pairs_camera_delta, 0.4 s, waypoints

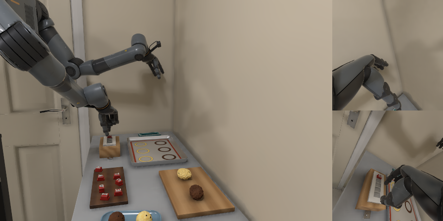R -256 90 1050, 7 95 29, 12 -30 95, 18, tips 17 22 124, 26 71 125, 6 44 75, -13 40 66. L -35 -196 1277, 39 87 30, -6 35 -94, 96, tips 17 13 122, 29 -106 123, 6 -107 125, -18 -107 121. Camera 418, 1 -98 -20

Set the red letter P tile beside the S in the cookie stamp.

R: position x=+20 y=+28 z=-143 rotation rx=+4.2 ry=+0.4 rz=-13.0 grip=+1 thumb thumb_x=+0 thumb_y=+0 thumb_z=+0 index index_x=+0 index_y=+1 index_z=+0 middle middle_x=+0 middle_y=+0 middle_z=-1 ring ring_x=+0 ring_y=+0 ring_z=+0 | L: position x=-1 y=-1 z=-2 rotation rx=+0.1 ry=+0.0 rz=+0.0 thumb thumb_x=+0 thumb_y=+0 thumb_z=+0 index index_x=+0 index_y=+0 index_z=+0 middle middle_x=+0 middle_y=+0 middle_z=+0
